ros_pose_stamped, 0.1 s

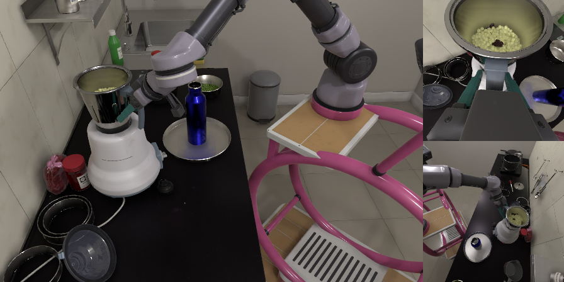R 545 558 305, 66 16 -74, 21 -98 -2, 50. Camera -117 950 831, 51 -56 -65, -74 -67 0
pose: {position: {x: 0.5453, y: 0.5584, z: 0.3045}, orientation: {x: -0.927, y: -0.095, z: -0.360, w: 0.048}}
gripper: {position: 0.0504}

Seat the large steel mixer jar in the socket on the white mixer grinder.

pose: {position: {x: 0.5289, y: 0.5543, z: 0.3241}, orientation: {x: -0.927, y: -0.095, z: -0.360, w: 0.048}}
